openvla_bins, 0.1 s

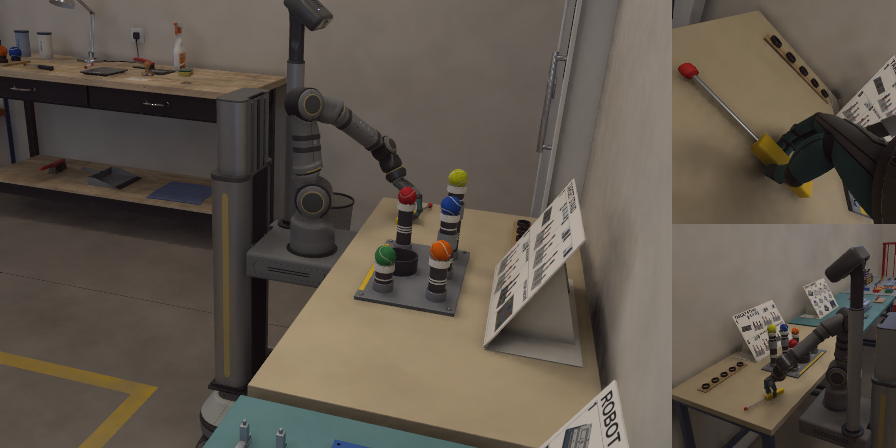R 224 -28 2022, -7 94 33, 82 25 -52, 21, tips 13 21 104, 18 55 105, 4 55 105. Base. Camera 701, 5 -93 -36

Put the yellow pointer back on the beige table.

128 128 128 128 128 128 90 128 125 128 128 132 128 128 132 128 128 128 128
